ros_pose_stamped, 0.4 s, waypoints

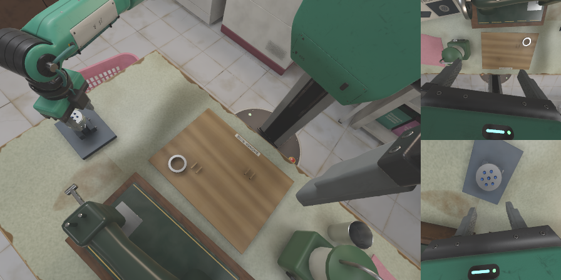R 750 -297 138, 1 -1 -100, -78 -63 0, 57. L 608 187 508, 0 0 -100, 0 -100 0, 110. Camera 692 87 637, -33 -24 -91, -78 61 12
right_pose: {position: {x: 0.7500, y: -0.2967, z: 0.1379}, orientation: {x: 0.902, y: -0.431, z: 0.009, w: 0.003}}
right_gripper: {position: 0.0567}
left_pose: {position: {x: 0.6082, y: 0.1867, z: 0.5085}, orientation: {x: -1.000, y: 0.000, z: 0.001, w: 0.000}}
left_gripper: {position: 0.1100}

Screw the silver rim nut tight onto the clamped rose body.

right_pose: {position: {x: 0.6928, y: -0.2127, z: 0.1283}, orientation: {x: 0.924, y: -0.381, z: 0.003, w: 0.002}}
right_gripper: {position: 0.0760}
left_pose: {position: {x: 0.6090, y: 0.1864, z: 0.5081}, orientation: {x: -1.000, y: 0.000, z: 0.000, w: 0.000}}
